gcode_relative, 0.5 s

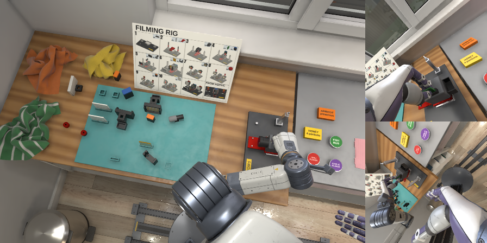R 365 -130 278, -47 88 4, 19 15 -97, 96, tips 15 -12 123, 21 106 124, 4 106 125, -13 107 122, -28 104 102. L 438 147 144, 9 8 -99, -72 -69 -12, 0, tips 14 -39 124, 23 -52 126, 6 -54 125, -10 -43 56, -22 -41 51. Base. Camera 14 219 1139, 21 23 -95, 74 -68 0

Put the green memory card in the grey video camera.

T2 G91 G1 X0.5 Y0.5 Z10.7 A0.0 B0.0 C0.0 S5.8
T2 M100 (thumb) -2.7 22.3 6.9
T2 M100 (index) 3.1 -15.2 4.6
T2 M100 (middle) 0.6 -11.7 4.0
